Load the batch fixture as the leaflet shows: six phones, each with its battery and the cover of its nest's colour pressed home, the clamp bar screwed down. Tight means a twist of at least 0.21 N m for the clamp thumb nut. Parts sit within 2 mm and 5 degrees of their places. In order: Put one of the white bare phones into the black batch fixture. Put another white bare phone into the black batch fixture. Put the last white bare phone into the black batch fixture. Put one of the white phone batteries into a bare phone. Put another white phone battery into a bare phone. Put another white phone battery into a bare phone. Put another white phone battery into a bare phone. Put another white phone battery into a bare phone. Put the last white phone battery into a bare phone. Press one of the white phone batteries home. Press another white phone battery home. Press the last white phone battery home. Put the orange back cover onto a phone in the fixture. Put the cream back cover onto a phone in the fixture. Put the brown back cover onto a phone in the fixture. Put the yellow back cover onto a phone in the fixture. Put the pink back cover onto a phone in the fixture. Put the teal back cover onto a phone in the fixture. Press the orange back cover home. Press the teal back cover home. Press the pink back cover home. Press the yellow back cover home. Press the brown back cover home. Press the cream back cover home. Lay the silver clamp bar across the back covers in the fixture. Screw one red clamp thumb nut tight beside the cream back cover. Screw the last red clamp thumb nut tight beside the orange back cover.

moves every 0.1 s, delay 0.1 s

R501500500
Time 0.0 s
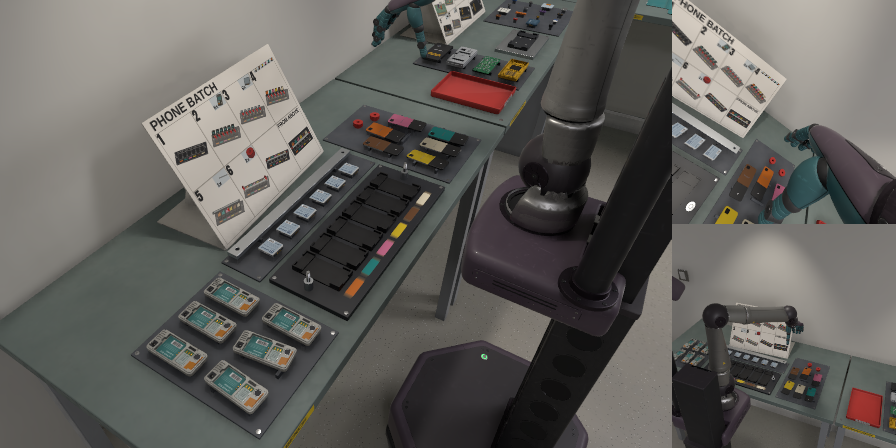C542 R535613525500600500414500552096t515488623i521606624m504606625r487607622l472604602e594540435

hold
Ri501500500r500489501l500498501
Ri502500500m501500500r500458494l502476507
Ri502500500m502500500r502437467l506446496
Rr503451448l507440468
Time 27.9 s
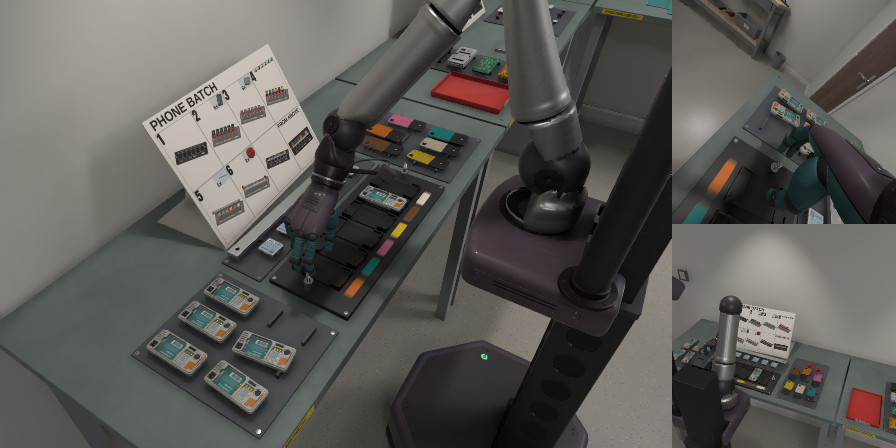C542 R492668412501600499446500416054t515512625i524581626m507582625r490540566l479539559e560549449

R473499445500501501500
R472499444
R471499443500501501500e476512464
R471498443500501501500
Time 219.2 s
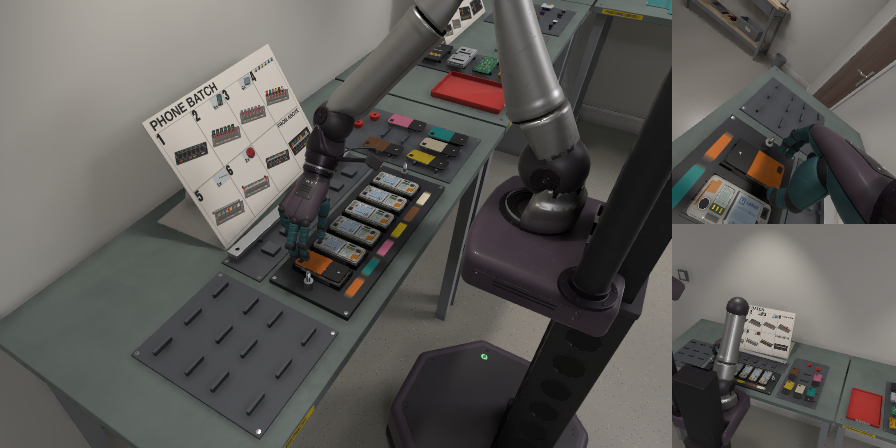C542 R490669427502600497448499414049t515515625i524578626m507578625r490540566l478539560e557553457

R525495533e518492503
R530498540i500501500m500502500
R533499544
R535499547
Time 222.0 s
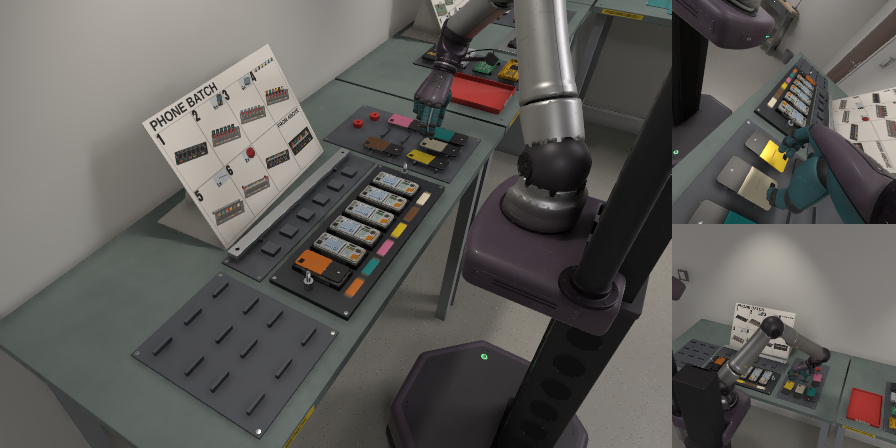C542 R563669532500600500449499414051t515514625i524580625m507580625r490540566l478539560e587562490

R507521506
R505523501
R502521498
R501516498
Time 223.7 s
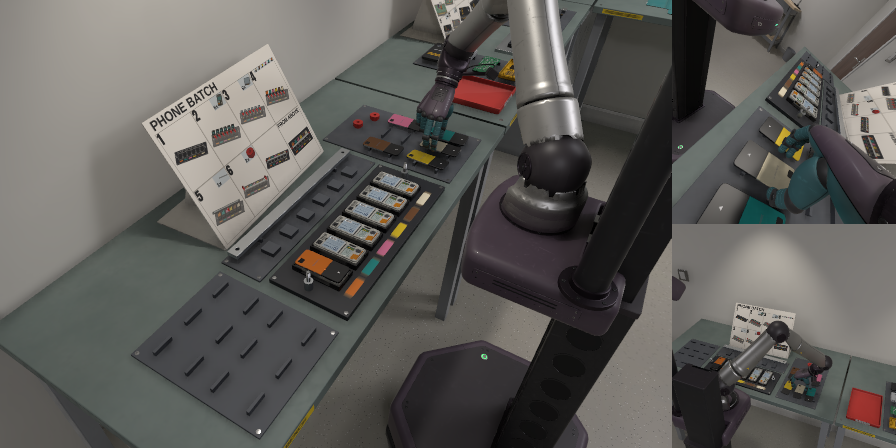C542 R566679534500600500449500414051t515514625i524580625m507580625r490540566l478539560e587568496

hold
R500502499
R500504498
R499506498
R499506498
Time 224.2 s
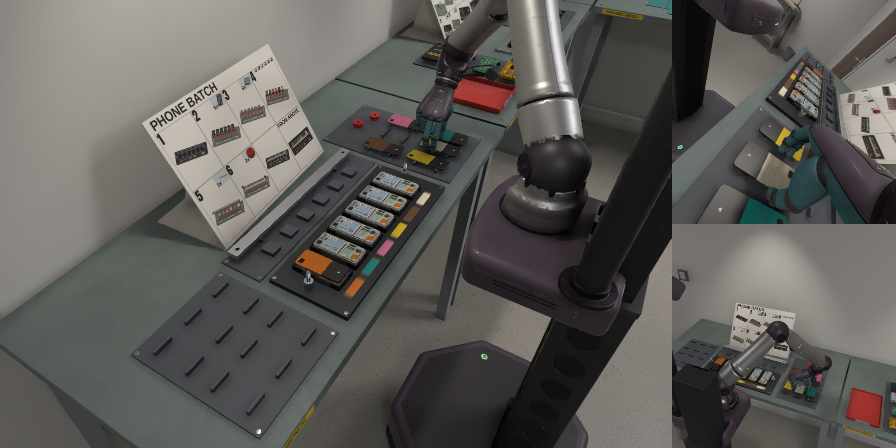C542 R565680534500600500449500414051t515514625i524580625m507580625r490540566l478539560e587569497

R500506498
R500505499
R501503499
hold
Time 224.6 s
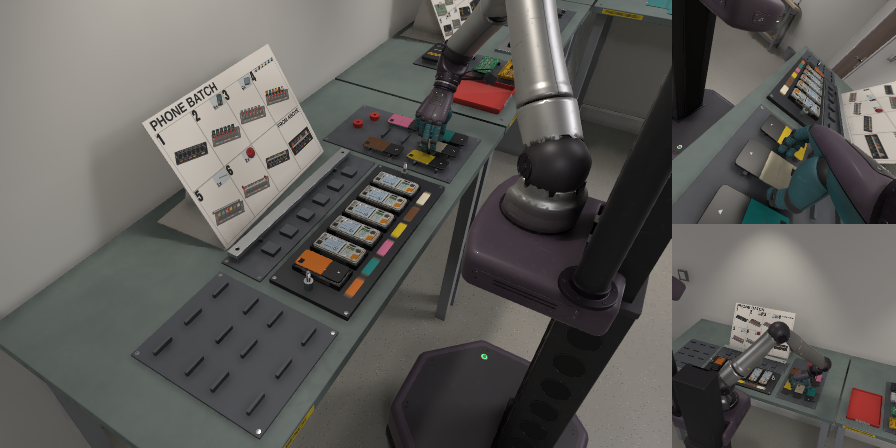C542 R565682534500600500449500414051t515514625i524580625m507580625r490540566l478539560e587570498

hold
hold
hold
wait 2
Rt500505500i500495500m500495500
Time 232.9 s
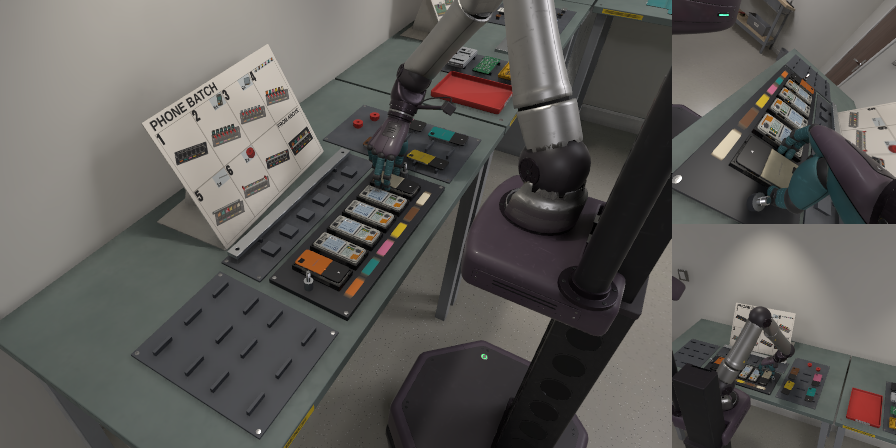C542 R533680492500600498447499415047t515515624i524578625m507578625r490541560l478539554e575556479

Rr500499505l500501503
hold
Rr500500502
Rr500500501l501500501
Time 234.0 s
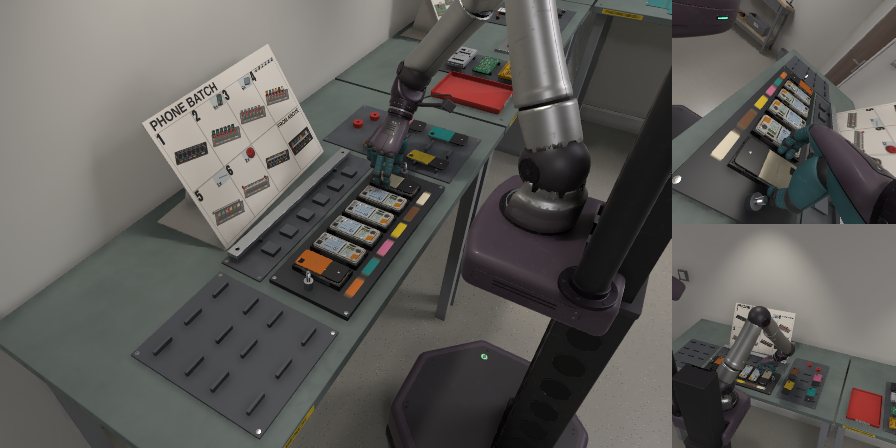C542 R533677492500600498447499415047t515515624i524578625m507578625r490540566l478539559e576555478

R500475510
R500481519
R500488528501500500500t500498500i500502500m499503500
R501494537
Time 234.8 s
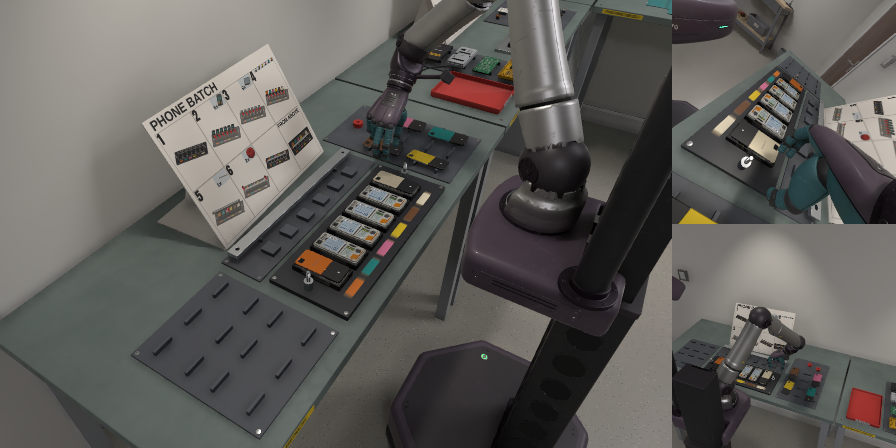C542 R532668508500600499448499415051t515514624i524580625m506581625r490540566l478539559e577557480

R501500551501499500500
R501502543
R500505535
R499511526
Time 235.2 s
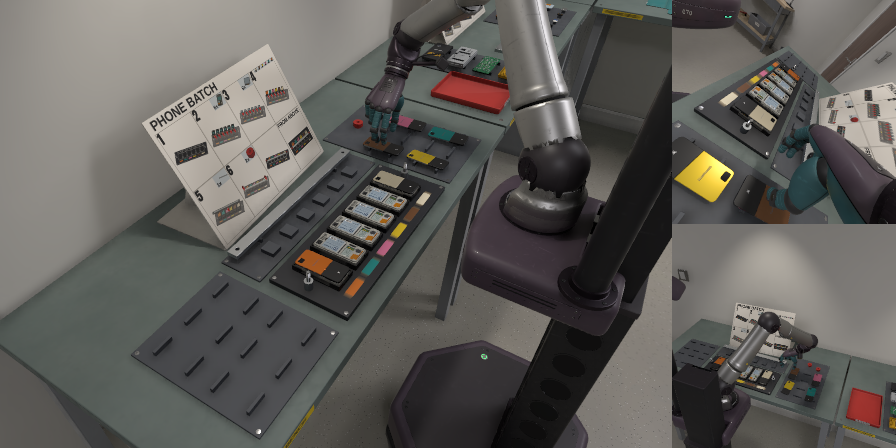C542 R532668526500600499449499414051t515514624i524580625m506581625r490540566l478539559e576564489

R499516518e492518514
R499521509
R499523503
R499520500
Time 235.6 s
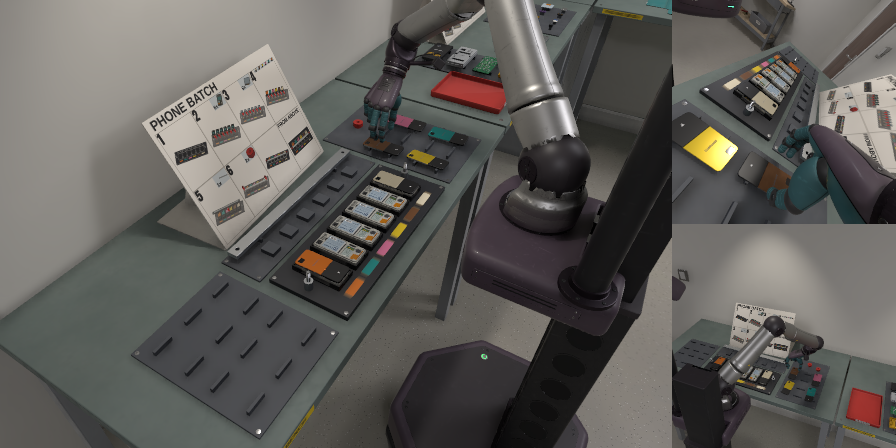C542 R532673533500600499449499414052t515514624i524580625m506581625r490540566l478539559e573570495

R500516499
R500509499
hold
R501501499
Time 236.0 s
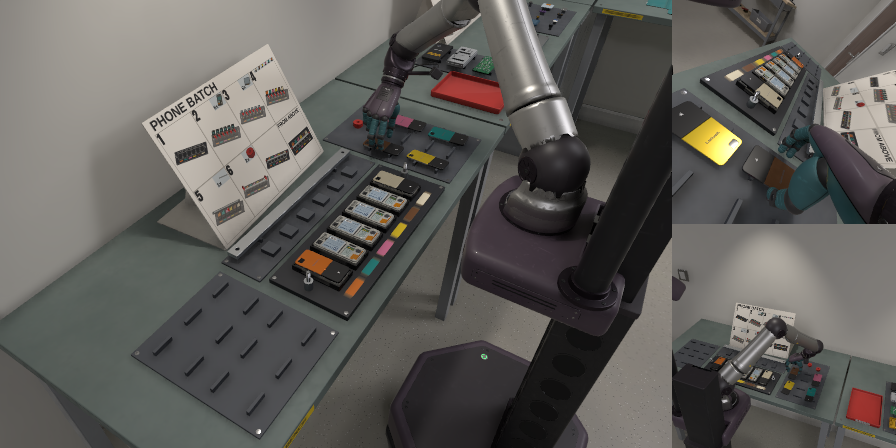C542 R531679533500600500449500414052t515514624i524580625m506581625r490540566l478539559e572573497

hold
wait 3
R500501500
R500504500
R500506500
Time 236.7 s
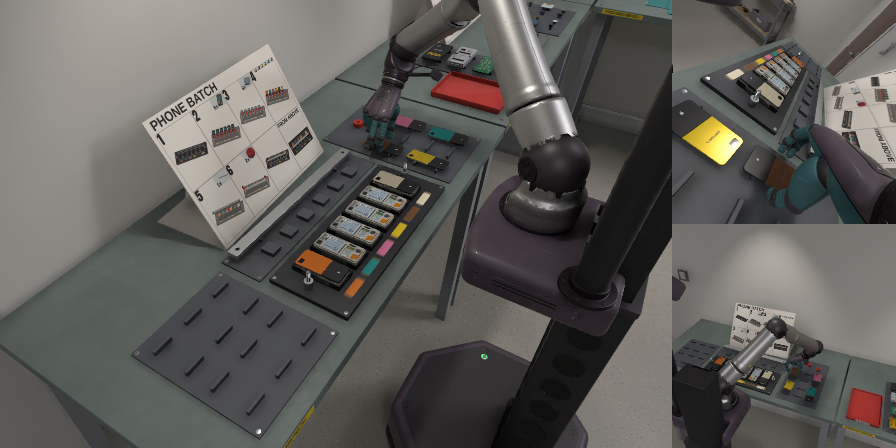C542 R531679533500600500449500414052t515514624i524580625m506581625r490540566l478539559e572573497

R500506500
R500506500
R500505500
R500504500
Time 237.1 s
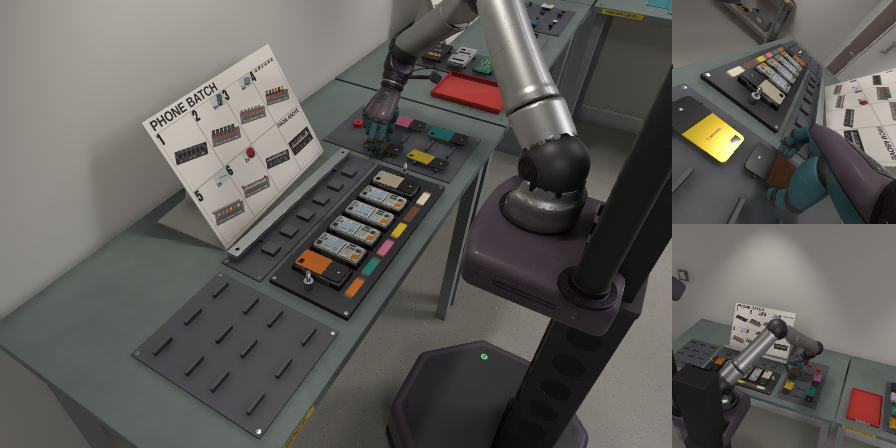C542 R531682534500600500449500414052t515514624i524580625m506581625r490540566l478539559e572575498

hold
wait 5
R501499498
R501498498
R501498498
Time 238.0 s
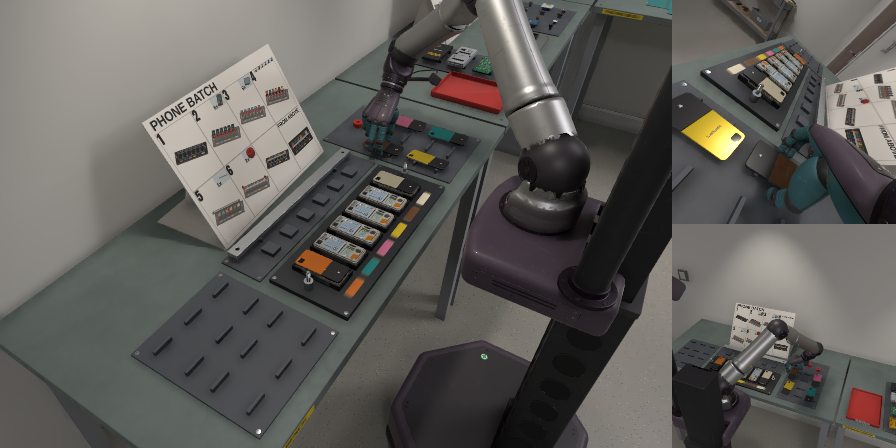C542 R531683534500600500449500414052t515514624i524580625m506581625r490540566l478539559e572576499

hold
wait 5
Rt500506500i500495500m500495500
hold
Ri500495500m500495500
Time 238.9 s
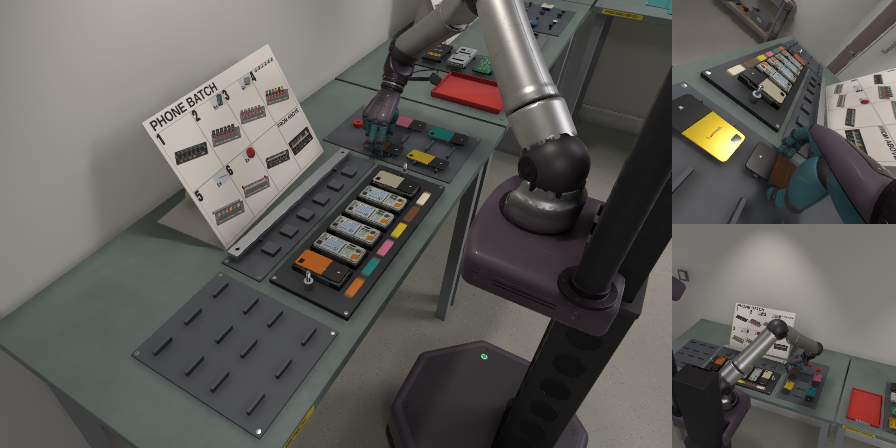C542 R531682534500600500449500414049t515515625i524579625m506580625r490540566l478539559e572575498

Rt500501500i499495500m500495500
Ri499499500m501500500
Rt500506499i499498499m500499499r500500499
Rt501512498i500497499m500498499r500500497l501501498
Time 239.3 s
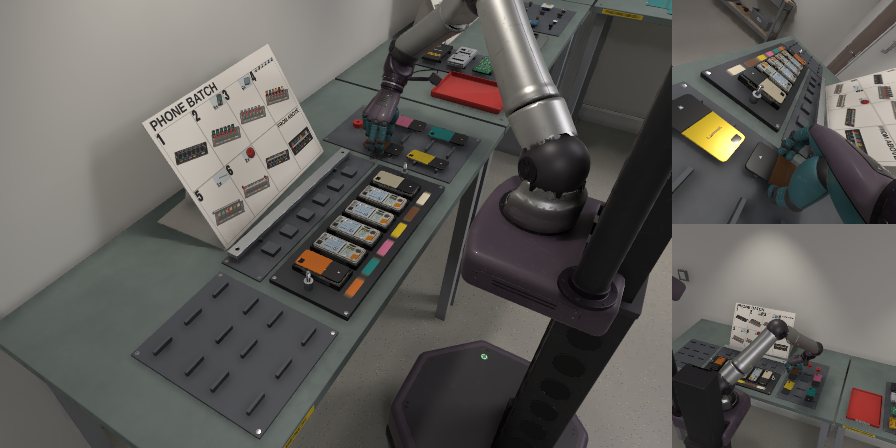C542 R531682534500600500449500414043t515517625i524574626m506575625r490540566l478539559e572575498

Rt501514498i500494499m500495499
Rr500500497l501501497
Ri499492499m500493499r500500497
Rt501512498l500500498
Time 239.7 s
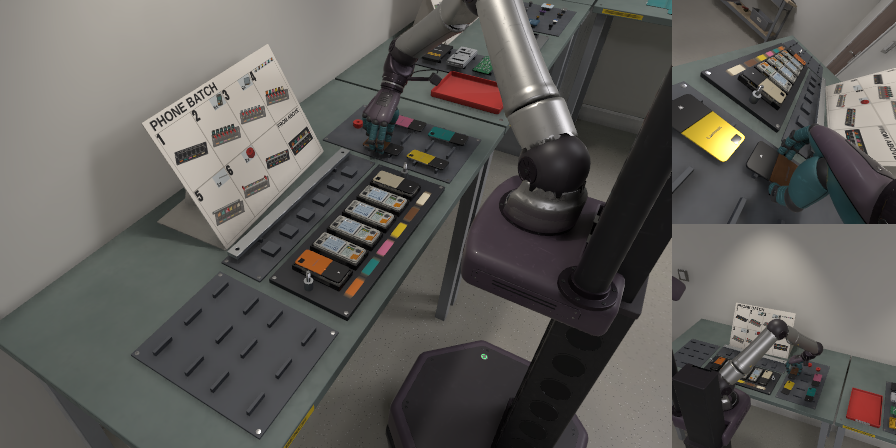C542 R531682534500600500449500414041t515520624i524575625m506576625r490540563l479540557e572575498

R501496499r500500497l500500498
R501492499l500500498
R501487499r500501497l500501498
R501483499
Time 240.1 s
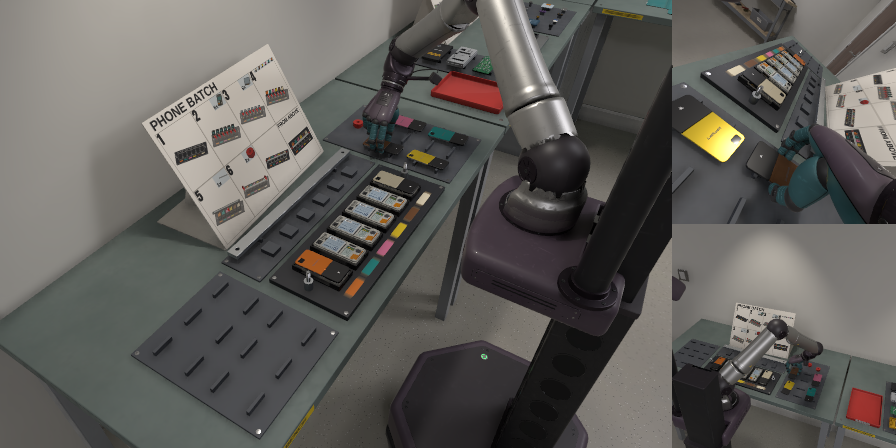C542 R531682533500600500449500414040t515519624i524575625m506575625r490540560l479540554e572575498

R501477499r500501498l500501498
R501472498
R501470494
R501472490i500493499r499501499
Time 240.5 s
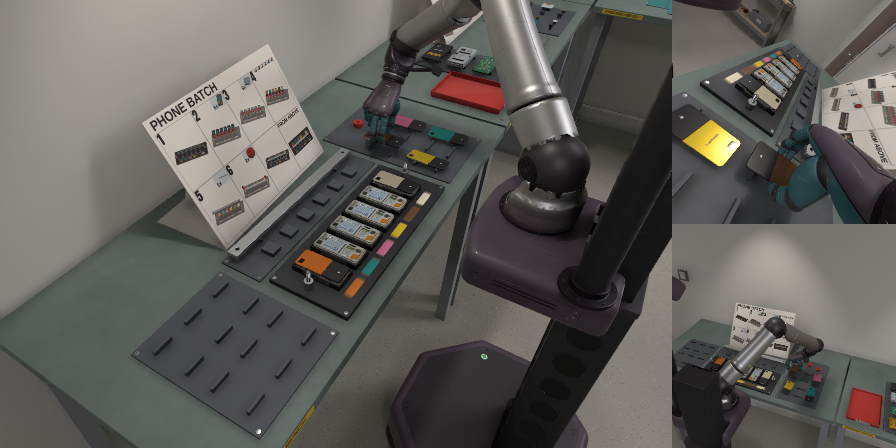C542 R532675533499600500449500414040t515519624i524575625m506575625r490541557l478541552e573571496

R500480481
R500489473
R498496463
R497499455
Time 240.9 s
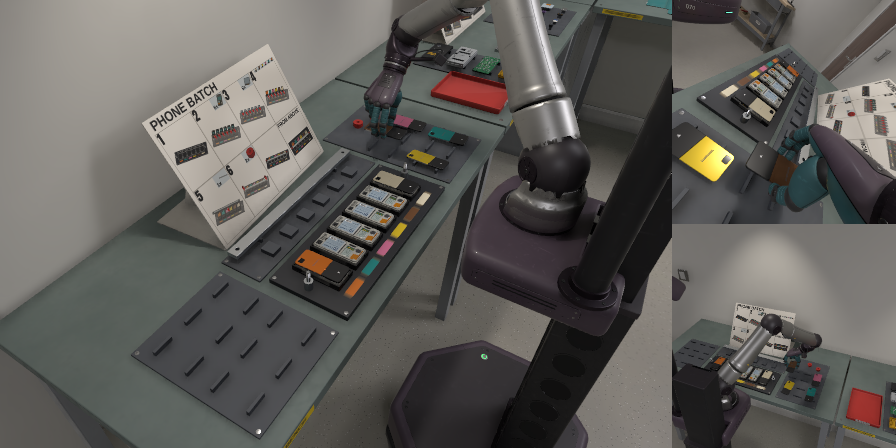C542 R531668529499600500449500414040t515519624i524574625m506575625r490542556l478541551e575566490

R495500449e499478473
R494499445
R495499443
R496498441
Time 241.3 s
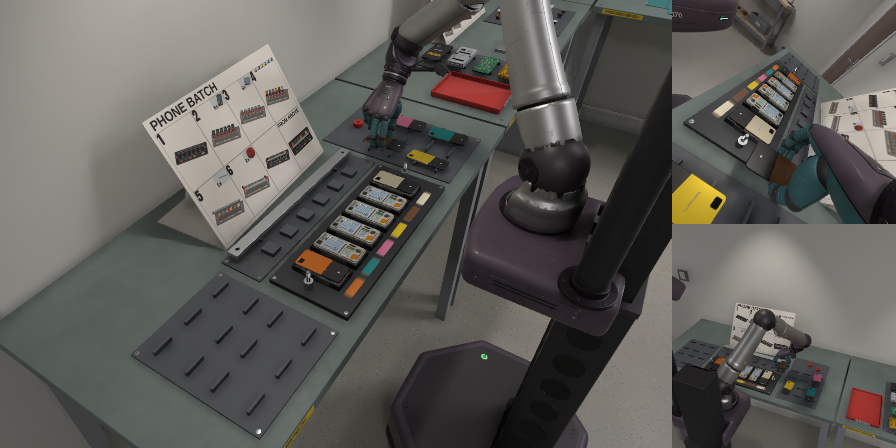C542 R530668513500600500449500414040t515519624i524574625m506575625r490542556l478541551e575559482

R498499440
R499499440
R500500445
R501499452
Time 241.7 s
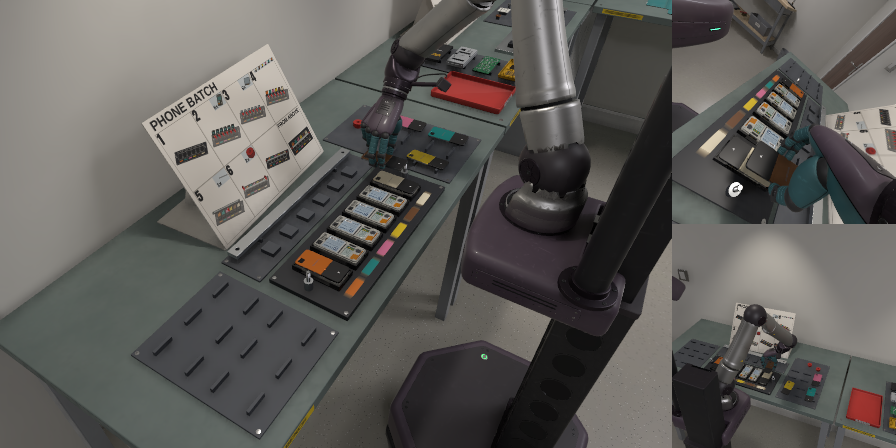C542 R529668494500600500449500414040t515519624i524574625m506575625r490542556l478541551e577552472

R500501461
R499504468
R498510478
R499515486
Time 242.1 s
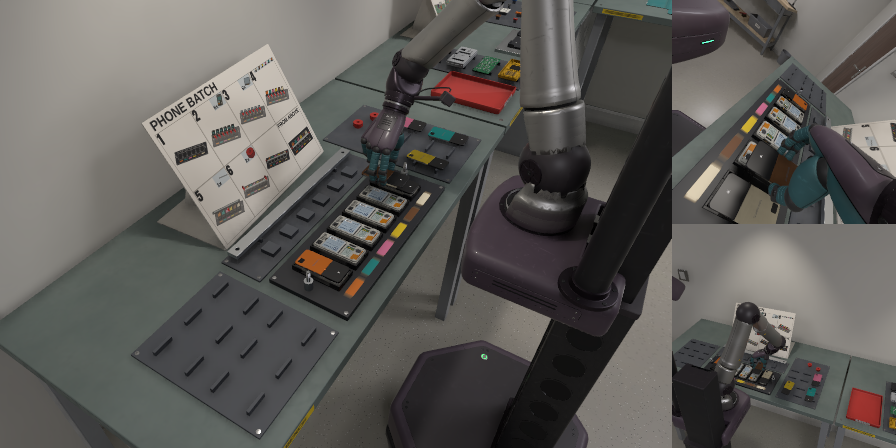C542 R528668480500600500449500414040t515519624i524574625m506575625r490542556l478541551e578549466

R500518493
R502520497
R502518499
R502515501
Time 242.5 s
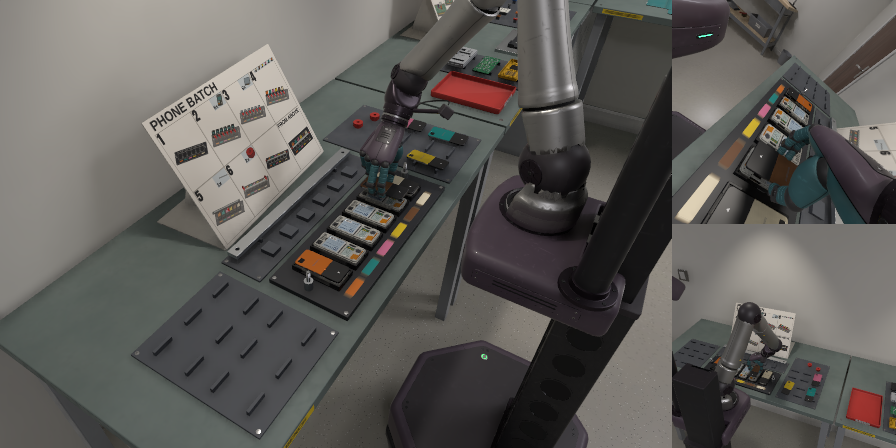C542 R528674476500600500449500414040t515519624i524574625m506575625r490542556l478541551e576550469

R501509500
hold
hold
hold
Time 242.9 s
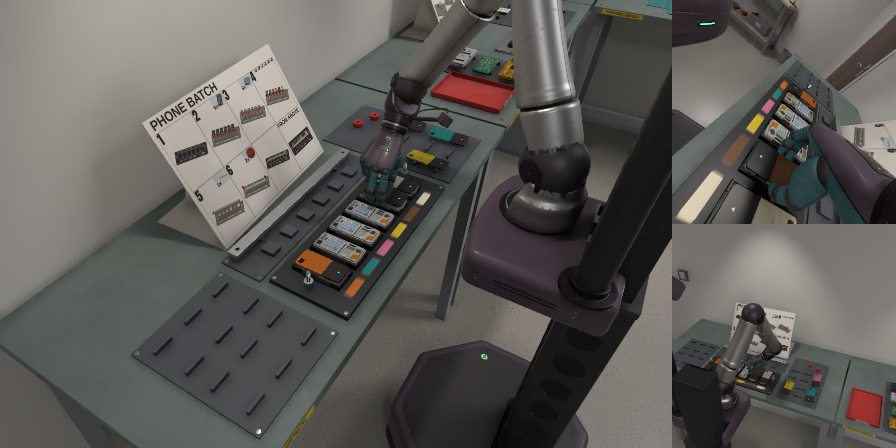C542 R528678476500600500449500414040t515519624i524574625m506575625r490542556l478541551e575552472

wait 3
R500500500501501501500
R500500500501502501500
R500501500
R500501499
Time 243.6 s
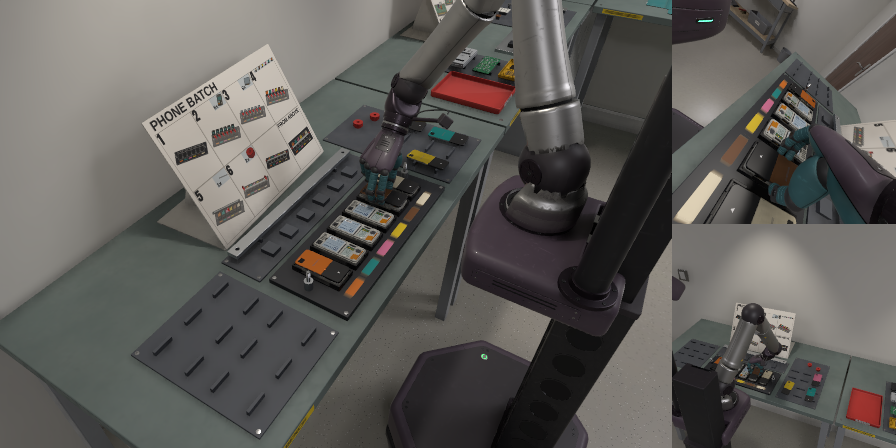C542 R528678476499600501448500415040t515519624i524574625m506575625r490542556l478541551e575552472

R500502498
R500502498500500501500t502513498m499494498r500501499
hold
R501501500
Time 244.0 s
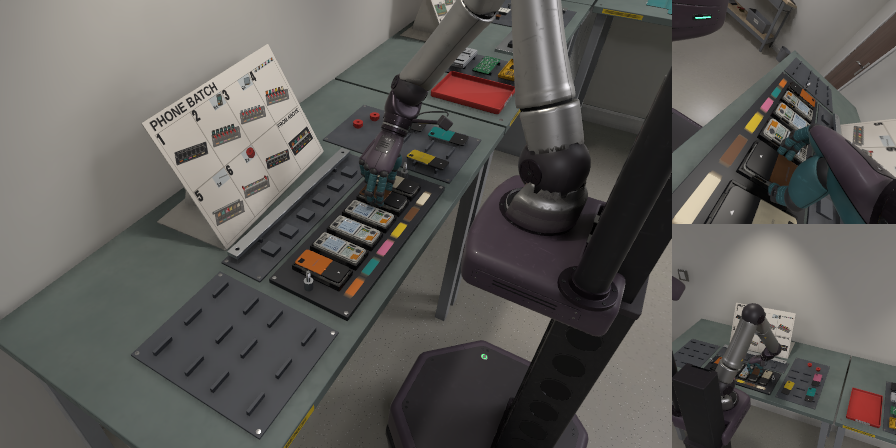C542 R527679476498600501447500415040t515519624i524574625m506575625r490542556l478541551e575552472

hold
hold
hold
hold
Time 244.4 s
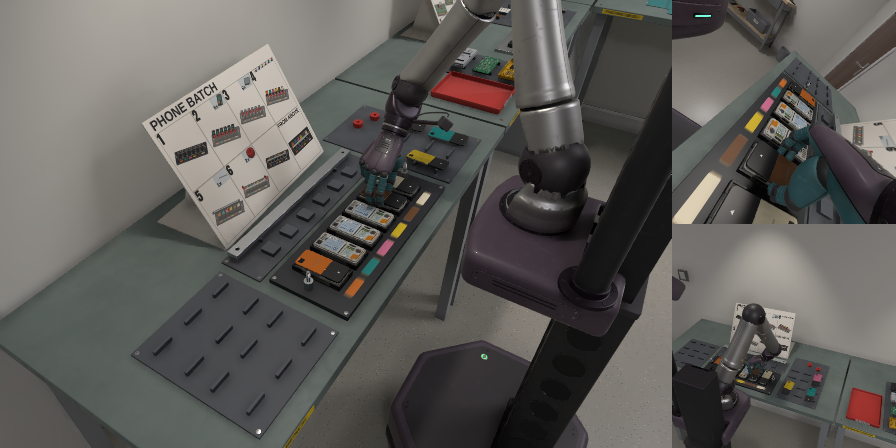C542 R527679476498600501447500415040t516519625i524574625m506575625r490543556l478541551e575552472

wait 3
R501499500501499500500
R501499499501499501500
R501499500
hold
R501500500t500513497i499494499
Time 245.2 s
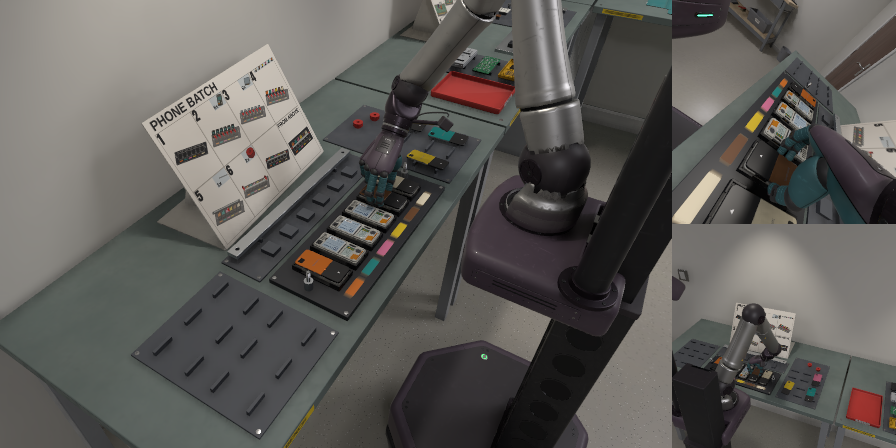C542 R527679476498600501448500415040t516519625i524574625m506575625r490543556l478541551e575552472

hold
R500501499
hold
hold
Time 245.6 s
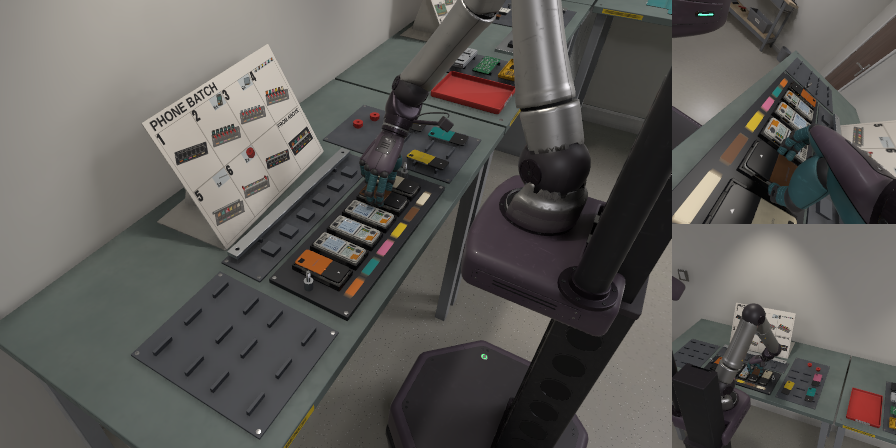C542 R527679476497600501448500415040t515519624i524575625m506575625r490543556l478541551e575552472

hold
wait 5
R502499500500499501500
R502499500500499502500
hold
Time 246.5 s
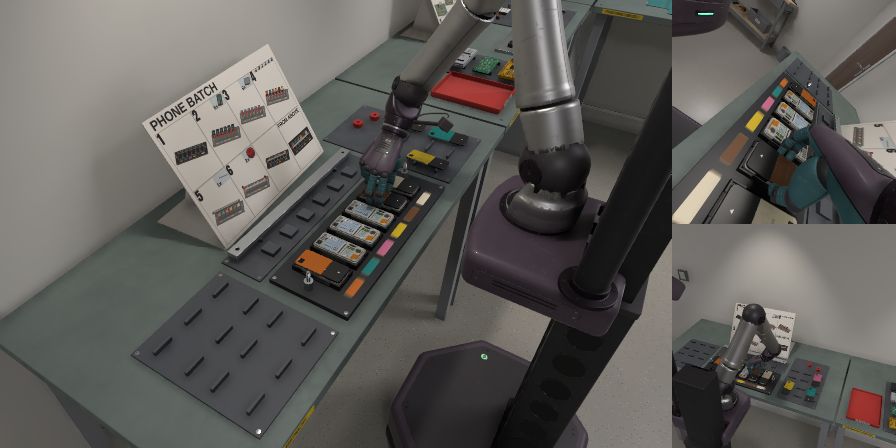C542 R527679476497600501448500414040t515519624i524574625m506575625r490543556l478541551e575553472

hold
R501500500
hold
Rt499513498
R501500500
hold
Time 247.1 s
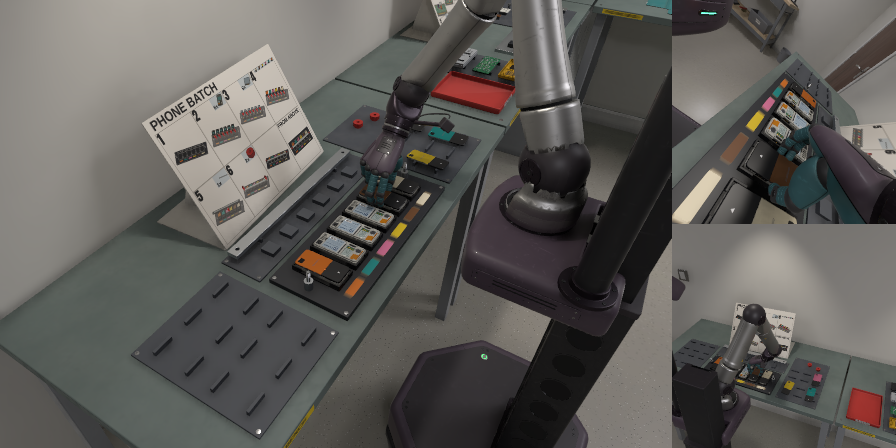C542 R527679476496600501449499414040t515519624i524574625m506575625r490543556l478541551e576553473

hold
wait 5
R501500500500501499500
R501499499
R501499499500501499500
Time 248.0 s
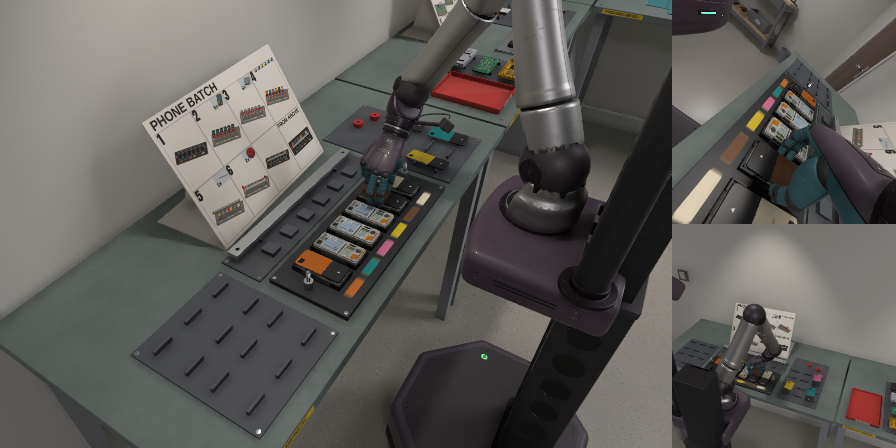C542 R527679476496600501449499414040t514519624i524574625m506575625r490543556l478541551e576553473

Rt502513498
hold
hold
hold
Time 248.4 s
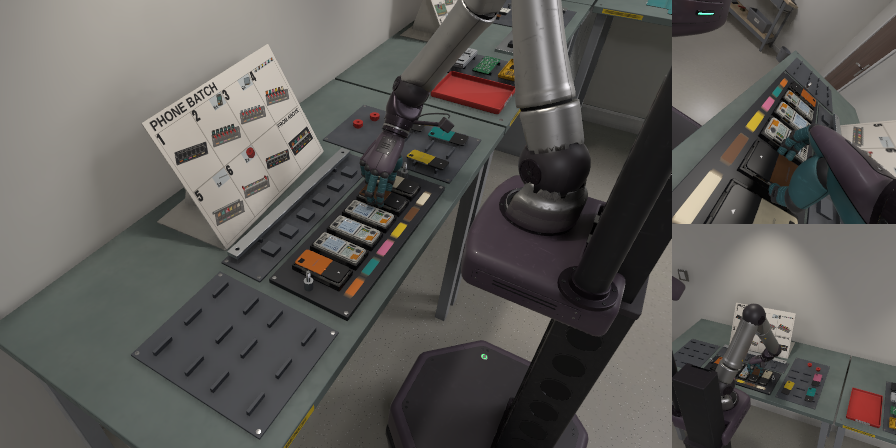C542 R527679476497600501448500415040t514519624i524574625m506575625r490543556l478541551e575552473

R501500499
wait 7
R501500500499500499500
hold
hold
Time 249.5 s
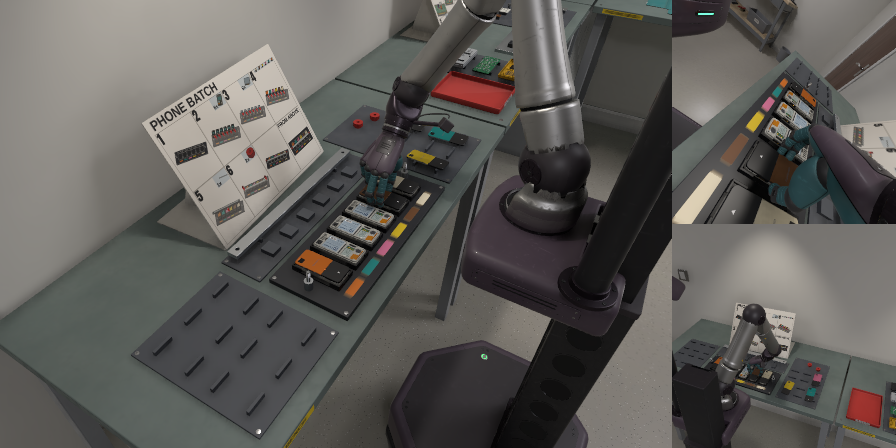C542 R528679476497600501448499415040t515519624i524574625m506575625r490543556l478541551e575553473

R502500499
R502500499
hold
R501501500
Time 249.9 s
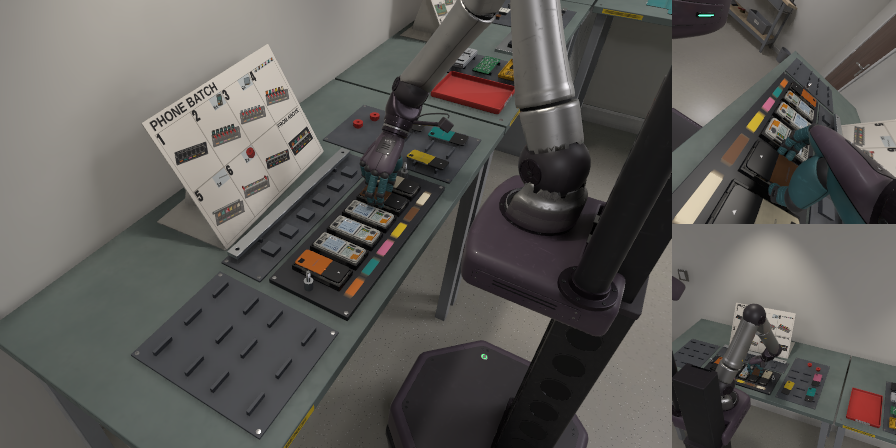C542 R528680476498600500448499415040t515519624i524574625m506575625r490543556l478541551e575553473

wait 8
Rt500506499i500497499m500497499
R501500499t500499500i500499500m500499500
Rt500498500i500502500m500502500
Rt500498500i500503500m500503500
Rm500502500
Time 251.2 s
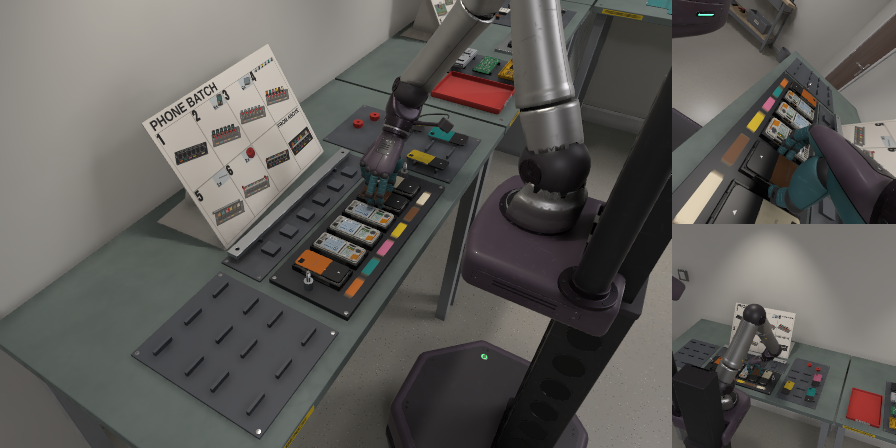C542 R528680476498600500448499415044t514517624i524576625m506576625r490543556l478541551e575553473

Ri500501500
Rt500499500r500499501l500499501
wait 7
R501495500
R501490500
R501482501r500500502l501500502
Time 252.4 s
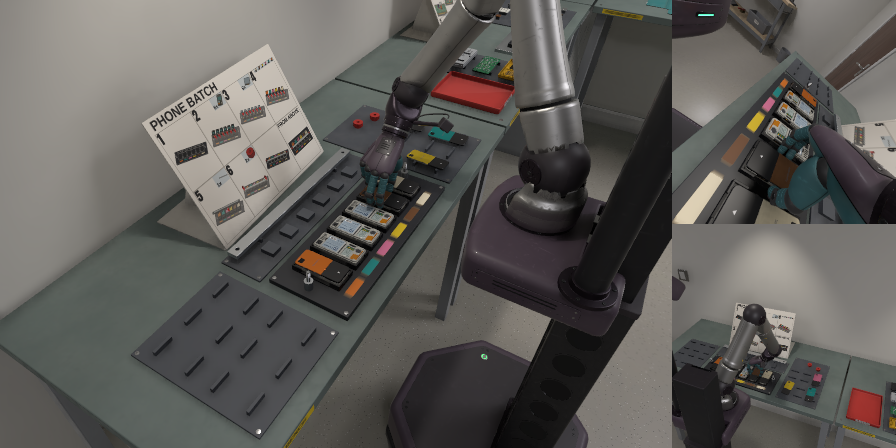C542 R528679476498600500448499415046t514516624i524578625m506577625r490542557l478541552e575553473

R502476502r500499504
R504474506l501499505
R507475510r500498504
R512482517499501500500r500498503l500499504
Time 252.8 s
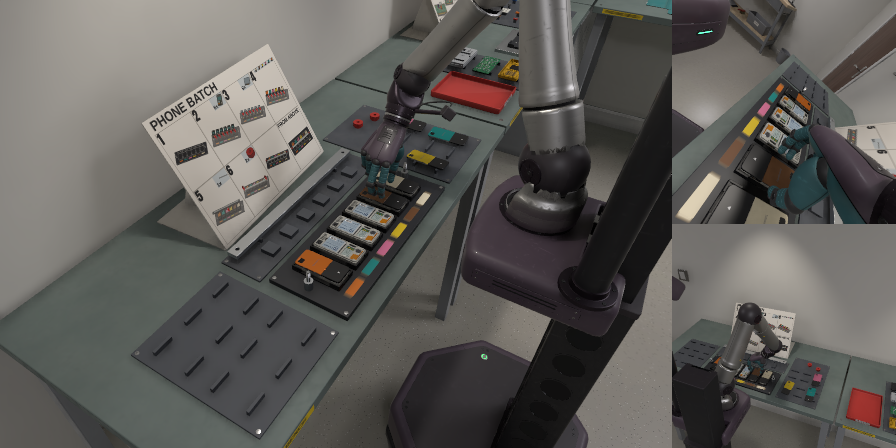C542 R528672477498600501448499415046t514516624i524578625m506577625r490541561l479540556e578550468

R517489524r500499503l500500502
R522495532498501500500l500500502e503503509
R527498539498501501500t501497500i500503500m501503500
R532499544498501501500r500501501
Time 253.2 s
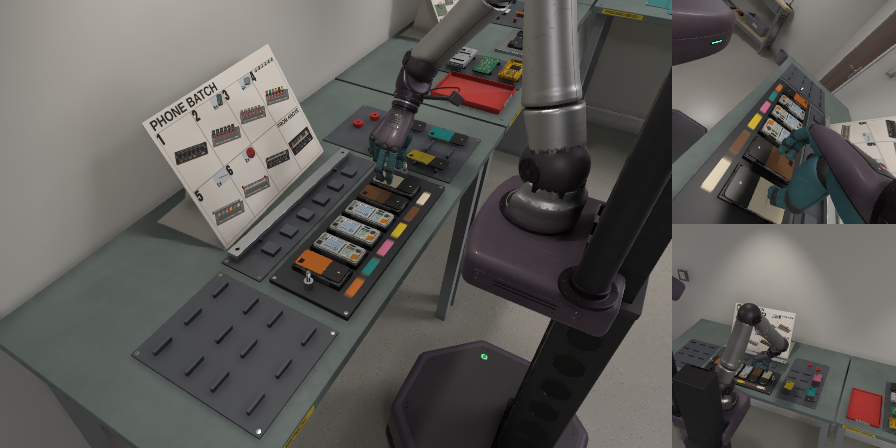C542 R533668485498600499447498415047t514516624i524578625m506577625r490539564l478539559e581549467

R536499547498501501500r500501501
R538499547498501501500r500501501
R538499547498501500500
R534499545498501500500
